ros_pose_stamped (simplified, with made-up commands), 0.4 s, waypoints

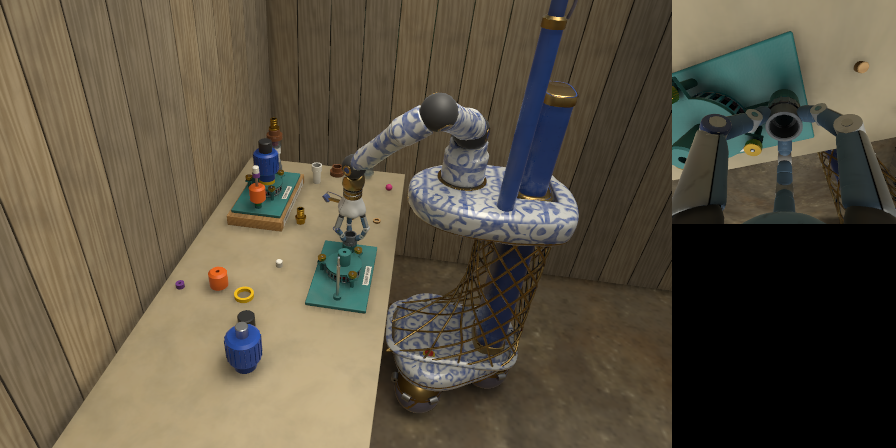R 404 175 76, 0 0 -100, -75 -66 0, 35, tips 0 -25 146, 22 12 146, -21 14 145. Base. Camera 293 1491 1042, 10 -81 -57, -99 -14 3
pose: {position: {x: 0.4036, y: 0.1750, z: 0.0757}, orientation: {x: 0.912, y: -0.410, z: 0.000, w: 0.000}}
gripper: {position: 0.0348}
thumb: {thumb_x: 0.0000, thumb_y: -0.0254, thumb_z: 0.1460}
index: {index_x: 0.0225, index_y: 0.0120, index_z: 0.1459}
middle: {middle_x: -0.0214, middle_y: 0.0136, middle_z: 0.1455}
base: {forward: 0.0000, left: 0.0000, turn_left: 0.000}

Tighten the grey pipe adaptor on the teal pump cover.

pose: {position: {x: 0.4032, y: 0.1754, z: 0.0764}, orientation: {x: 0.867, y: -0.499, z: 0.001, w: 0.000}}
gripper: {position: 0.0198}
thumb: {thumb_x: 0.0000, thumb_y: -0.0115, thumb_z: 0.1400}
index: {index_x: 0.0029, index_y: 0.0045, index_z: 0.1370}
middle: {middle_x: -0.0070, middle_y: -0.0002, middle_z: 0.1374}
